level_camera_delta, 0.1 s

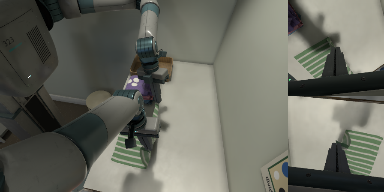R 13 587 277, 23 97 -1, -95 23 22, 2. L 61 586 509, 21 96 -16, 80 -26 -54, 2. Base. Camera 772, -1 74 67, 100 1 0

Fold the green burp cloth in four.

R535503491501500506499 L534502492501498505498 B500500500
